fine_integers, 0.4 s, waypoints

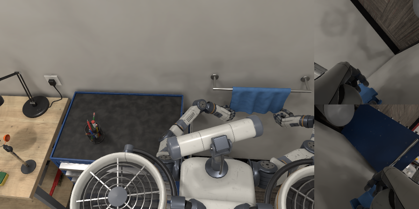R 545 -381 -11, 90 37 -23, -44 74 -50, 20, tips 15 22 124, 15 71 126, 6 44 74, -10 40 67, -22 39 60. L 546 -121 -7, 68 -63 -37, 73 59 34, 20, tips 15 -22 124, 15 -71 125, 6 -44 75, -10 -40 66, -21 -39 60. Camera -349 87 1239, 59 14 -80, 11 -99 -9
54526,-38085,-1103,-8167,16124,-1087,1995,1506,2238,12435,1548,7106,12583,603,4360,7436,-1019,4030,6656,-2166,3892,5967,54572,-12123,-720,10466,16520,-2450,2005,1510,-2229,12409,1527,-7109,12525,600,-4359,7478,-984,-4021,6593,-2114,-3944,5993

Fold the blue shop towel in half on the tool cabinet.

55370,-36694,-1274,-8173,16132,-1094,1995,1522,2216,12404,1537,7093,12582,598,4374,7477,-1022,4037,6673,-2140,3889,5957,54915,-13612,-817,10468,16520,-2439,2019,1535,-2181,12440,1461,-7116,12528,593,-4358,7486,-986,-4026,6568,-2089,-3944,6008
